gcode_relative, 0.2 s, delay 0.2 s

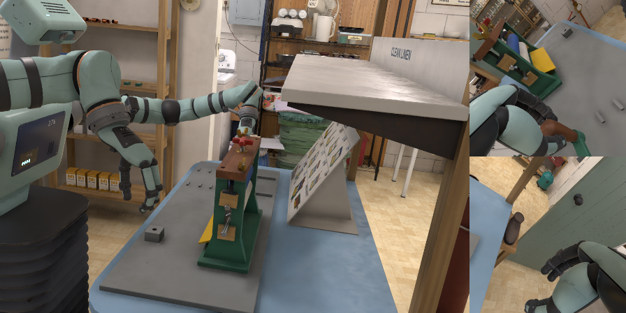R 522 -330 238, 0 0 -100, 87 -50 0, 37, tips 13 15 104, 18 64 105, 4 64 105. L 596 327 124, 0 0 -100, -16 99 0, 16, tips 13 -25 104, 18 -53 105, 4 -53 105. Base. Camera 745 -881 504, -13 94 -30, 98 16 8

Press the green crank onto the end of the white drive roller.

T2 G91 G1 X0.0 Y0.0 Z0.0 A0.0 B0.0 C0.0 S0.6
